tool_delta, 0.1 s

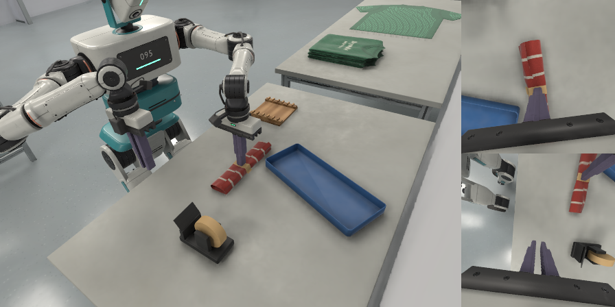R -270 531 631, 7 100 -5, 79 -9 -60, 12. L -16 631 734, 0 100 0, -80 0 60, 0. Base. Camera 659, -5 63 77, 100 8 0

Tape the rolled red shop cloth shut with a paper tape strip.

R500501501 L500499504500500500500
